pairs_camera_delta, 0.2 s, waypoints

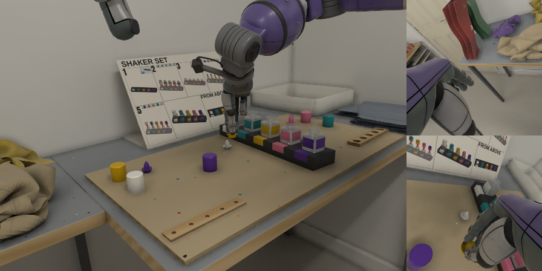R 70 -19 756, 5 95 29, 9 -30 95, 4, tips 15 37 124, 24 57 126, 6 54 125, -11 43 56. L -106 -68 189, 5 95 30, 99 -1 -12, 96, tips 15 12 123, 21 -106 124, 4 -106 125, -13 -107 122. Base. Camera 318, -5 -95 -30

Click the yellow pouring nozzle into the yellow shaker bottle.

R: position x=+36 y=-25 z=+34 rotation rx=+0.2 ry=+0.4 rz=-0.2 grip=-4 thumb thumb_x=+2 thumb_y=+10 thumb_z=-3 index index_x=-2 index_y=-8 index_z=-3 middle middle_x=+0 middle_y=-3 middle_z=-1 ring ring_x=+0 ring_y=+0 ring_z=+0 | L: position x=+0 y=+0 z=+0 rotation rx=-0.1 ry=+0.0 rz=+0.0 | base forward=+0 left=+0 turn_left=+0.0
